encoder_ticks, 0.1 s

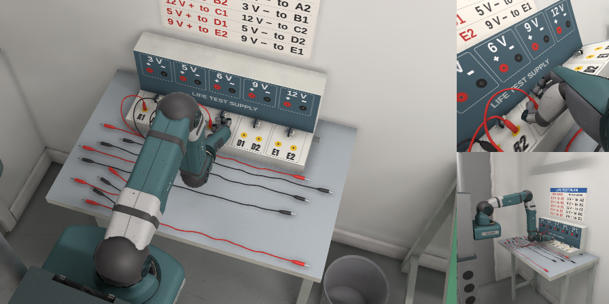R joints -2 69 107 -73 79, 676 59 73, 73 62 -30, 65 -76 0, 12, tips 17 28 106, 17 66 108, 7 43 74. Torso joints 706. Base. Camera -316 -374 1517, 52 20 -83, 36 -93 0
2024,2837,3270,1218,2950,12,17,28,106,17,66,108,7,43,74,706,0,0,2048

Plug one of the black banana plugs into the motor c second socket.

2045,2811,3319,1204,2914,9,17,29,106,17,64,108,7,44,74,706,0,0,2048
